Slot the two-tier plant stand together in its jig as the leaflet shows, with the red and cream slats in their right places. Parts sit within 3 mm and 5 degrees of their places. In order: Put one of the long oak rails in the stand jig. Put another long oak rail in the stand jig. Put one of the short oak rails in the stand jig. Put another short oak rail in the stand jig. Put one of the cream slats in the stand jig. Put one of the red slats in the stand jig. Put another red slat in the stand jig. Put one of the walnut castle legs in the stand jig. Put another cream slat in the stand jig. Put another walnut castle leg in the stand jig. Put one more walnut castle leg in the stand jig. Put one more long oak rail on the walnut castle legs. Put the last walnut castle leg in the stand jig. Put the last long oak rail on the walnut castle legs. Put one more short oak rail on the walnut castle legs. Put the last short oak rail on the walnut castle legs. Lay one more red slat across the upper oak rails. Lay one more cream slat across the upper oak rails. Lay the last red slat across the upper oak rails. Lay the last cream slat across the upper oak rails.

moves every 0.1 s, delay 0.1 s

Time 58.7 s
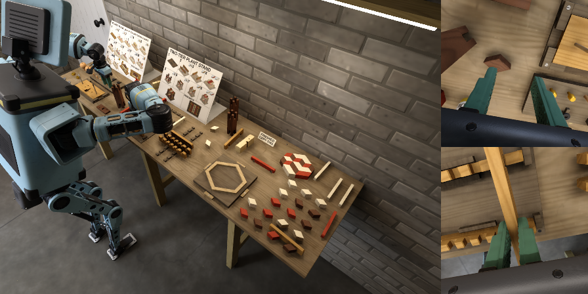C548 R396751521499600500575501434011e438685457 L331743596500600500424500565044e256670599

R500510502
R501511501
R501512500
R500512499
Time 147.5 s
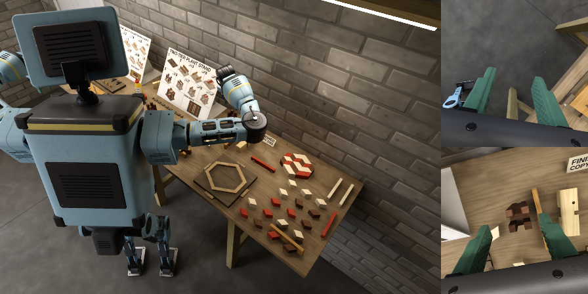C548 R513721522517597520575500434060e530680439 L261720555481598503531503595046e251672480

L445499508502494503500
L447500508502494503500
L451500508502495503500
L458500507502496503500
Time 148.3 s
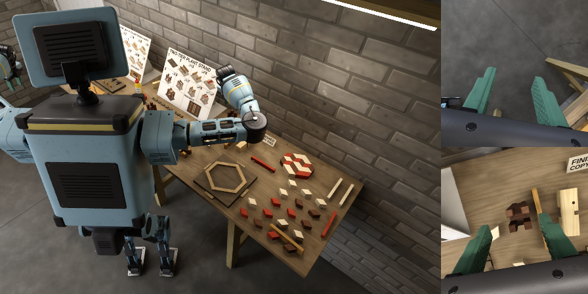C548 R513721522517597520575500434060e530680439 L224721561475597504517500599046e253673483

hold
R500502500500500500492 L500500500
R501511499
R501521498500501500500
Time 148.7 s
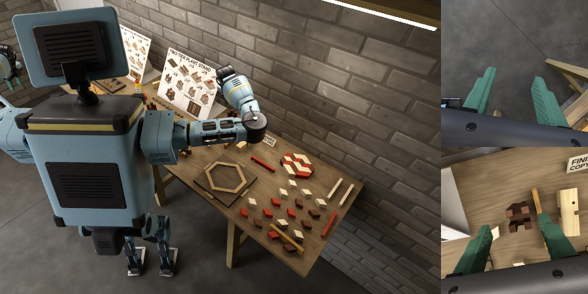C548 R513721522517597520575500434052e530680439 L224720561474597504517500599046e253673483

R502529498
R501533500
R501531500
R500526500
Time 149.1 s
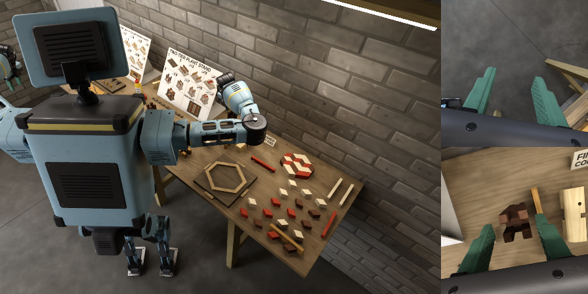C548 R514733521517597519575500433052e530681438 L224720561474597504517500599046e253673483

R500520499
R499516499
R500509500
hold
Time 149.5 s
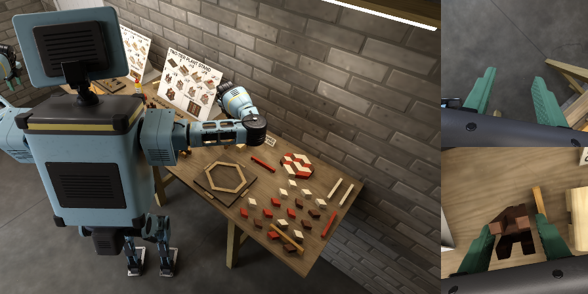C548 R514742521517597519575500433052e530682438 L224720561474597504517500599046e253673483

hold
hold
R500499500500500500460
R500500500500500500460
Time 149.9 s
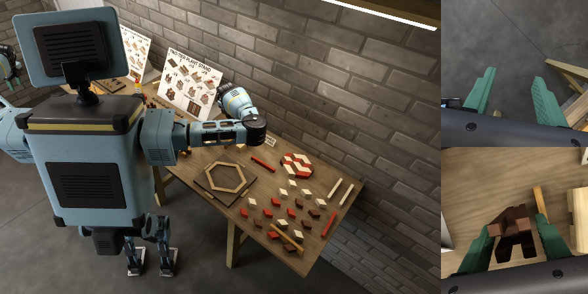C548 R514743521517597519575500434049e530682438 L224720561474597504517500599046e253673483

R500500500500500500460
R500500500500500500490
R500500500500500500490
R500500500500500500490
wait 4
R498487498
R495473495500499500500
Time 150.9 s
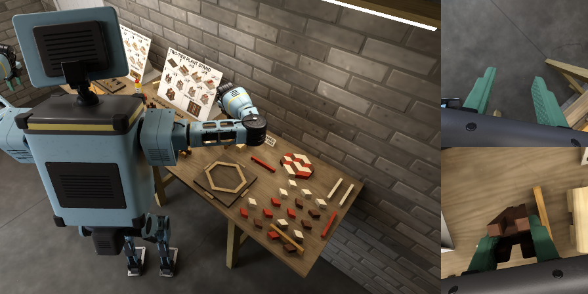C548 R514743521517597519575500434036e530682438 L224720561474597504517500599046e253673483

R486463493499494500500
R475462492497488500500
R464466493497483500500
R455473496497481501500
